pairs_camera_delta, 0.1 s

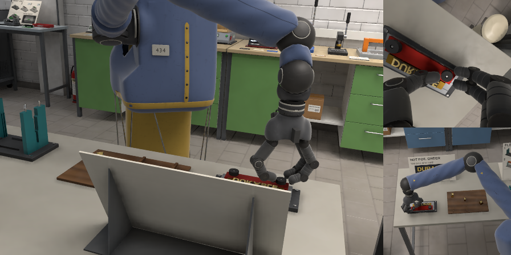R 223 132 941, -4 94 35, 99 -2 17, 26, tips 0 -25 158, 15 23 160, -15 23 160. Base. Camera 1358, 4 -94 -35

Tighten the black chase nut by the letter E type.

position x=+0 y=+2 z=+1 rotation rx=+0.1 ry=-1.4 rz=-0.7 grip=+1 thumb thumb_x=+0 thumb_y=-1 thumb_z=+0 index index_x=+0 index_y=+0 index_z=+0 middle middle_x=+0 middle_y=+0 middle_z=+0 | base forward=+0 left=+0 turn_left=+0.0
